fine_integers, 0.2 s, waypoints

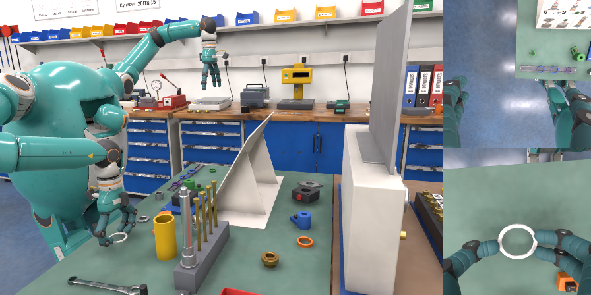R 326 -242 15, 0 0 -100, -1 100 0, 41, tips 0 -29 130, 12 28 131, -12 28 131. L 344 420 363, 0 0 -100, 0 -100 0, 126, tips 0 75 145, 12 -74 147, -12 -74 147. Base. Camera 856 -838 457, -34 90 -26, 94 34 -4
32620,-24201,1483,-79,31398,-33,4057,0,-2947,13003,1152,2819,13088,-1151,2819,13091,34393,41959,36321,-31401,1,-36,12610,0,7513,14545,1151,-7406,14655,-1152,-7406,14655,0,0,0

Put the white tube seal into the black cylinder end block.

33085,-22544,2883,-89,31408,-19,2556,0,-2457,12816,1151,2508,13020,-1151,2508,13022,34385,41974,36309,-31402,0,-31,12610,0,7513,14545,1152,-7405,14655,-1151,-7405,14655,-3,-17,-1
